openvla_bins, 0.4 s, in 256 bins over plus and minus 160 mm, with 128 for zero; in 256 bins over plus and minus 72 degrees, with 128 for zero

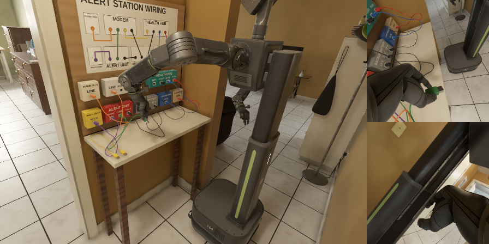R 416 7 1255, 4 99 -14, 6 -14 -99, 17, tips 13 19 105, 12 60 106, 5 37 63, -8 34 55, -18 33 50. L -187 -20 917, 3 100 7, -29 8 -95, 5, tips 14 -26 104, 14 -49 105, 6 -38 53, -8 -36 47, -18 -35 43. Base. Camera 1386, 7 -90 -44

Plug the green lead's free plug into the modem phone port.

128 128 128 128 128 128 52 128 128 128 128 128 128 128 128 128 128 128 128 128 128 128 121 117 117 110 165 164 0 128 128 128 128 128 128 128 128 128 128 128 128 128 128 128 128 128 128
